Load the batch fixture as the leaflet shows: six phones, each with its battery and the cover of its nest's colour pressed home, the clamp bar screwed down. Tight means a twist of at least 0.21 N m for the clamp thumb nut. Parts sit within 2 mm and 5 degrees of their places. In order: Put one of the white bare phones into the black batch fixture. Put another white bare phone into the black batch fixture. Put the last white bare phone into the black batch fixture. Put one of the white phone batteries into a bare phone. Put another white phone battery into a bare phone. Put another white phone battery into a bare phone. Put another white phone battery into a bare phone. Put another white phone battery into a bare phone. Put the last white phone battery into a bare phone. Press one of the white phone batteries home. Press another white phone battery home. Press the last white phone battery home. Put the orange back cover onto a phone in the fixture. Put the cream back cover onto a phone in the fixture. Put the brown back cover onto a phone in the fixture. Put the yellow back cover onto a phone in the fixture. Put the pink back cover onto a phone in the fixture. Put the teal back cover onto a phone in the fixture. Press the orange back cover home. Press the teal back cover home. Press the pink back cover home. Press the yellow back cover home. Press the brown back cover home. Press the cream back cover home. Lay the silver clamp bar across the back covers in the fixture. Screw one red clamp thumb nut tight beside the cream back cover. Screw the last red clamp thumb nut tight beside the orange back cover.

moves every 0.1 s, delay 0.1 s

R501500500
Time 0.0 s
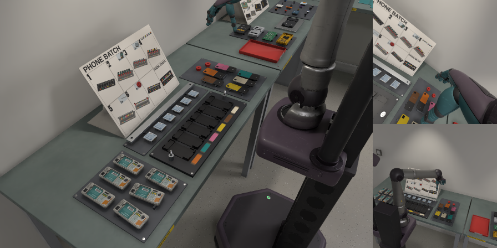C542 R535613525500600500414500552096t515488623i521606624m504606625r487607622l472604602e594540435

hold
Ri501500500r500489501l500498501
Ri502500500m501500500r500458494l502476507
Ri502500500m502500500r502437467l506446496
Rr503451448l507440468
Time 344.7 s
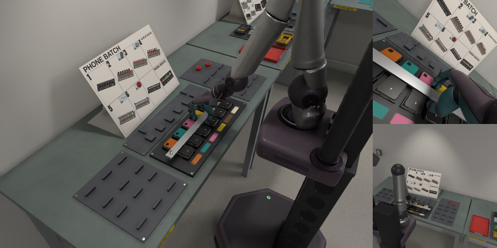C542 R515677456500600501415500552040t515521624i523576625m506575625r490540565l478539559e571543436

Rm500499500
Ri501500500
hold
Ri500499500m500499500
hold
R502501500m500499500
Ri500499500m500499500
hold
R502497500i500498500
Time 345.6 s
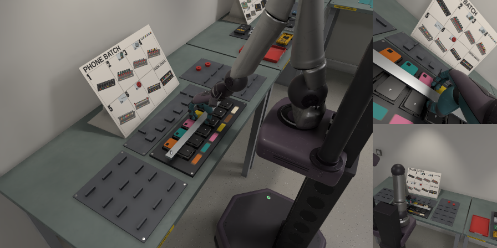C542 R515677456500600501415500552038t515521624i524575626m506573625r490540566l478539559e571543436

R502493500
R501487500i500498500
R501483501
R501479503500498500500
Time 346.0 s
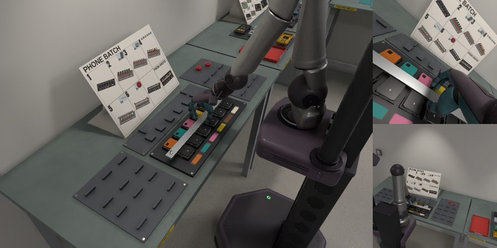C542 R515675456501600501415500552037t515521624i524573626m506572625r490540566l478539559e574543435

R500477507500497500500
R499480513500494500500
R499487518500493500500
R500494521500492500500
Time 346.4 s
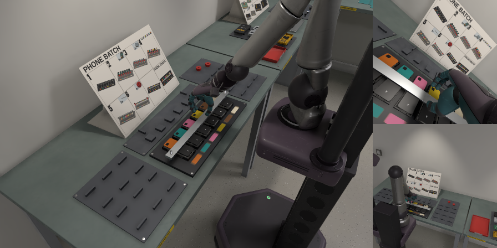C542 R515668458501600501412500548037t515521624i524573626m506572625r490540566l478539559e583541433

R502498520500492500500
R502500518500493500500
R502500516500493500500
R502500516500494500500
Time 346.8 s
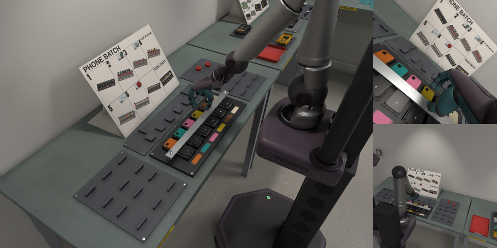C542 R515667465501600501409500541037t515521624i524573626m506572625r490540566l478539559e585541438

R502500516500494500500
R502500518499493500500
R501501520499491500500
R501500524500490501500
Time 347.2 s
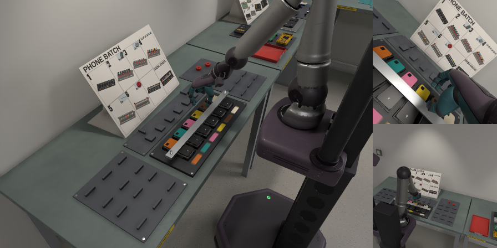C542 R515667470501600501406501533037t515521624i524573626m506572625r490540566l478539559e587541447

R500500525500490501500
R501500529500488501500t500498500i500502500m500502500
R501501537500485500500
R501501545500481501500t500499500e550541576
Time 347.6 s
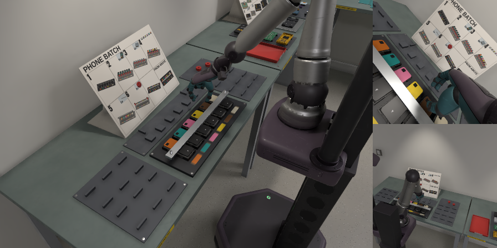C542 R515668478501600500402501521038t515520624i524574626m506573625r490540566l478539559e593545462

R501499550500479501500
R502498552500479501500
R502498554500479501500
R501500554500479500500
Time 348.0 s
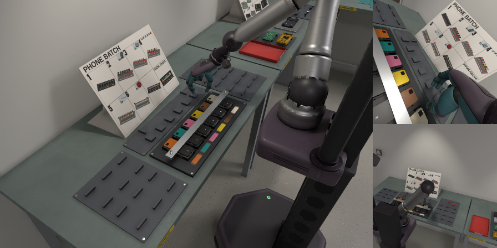C542 R515668494500600501400500498040t515519624i524574626m506574625r490540566l478539559e609559486

R500502553500478500500e528568549
R500502552500478500500
R500501551500478500500
R501500551500478500500
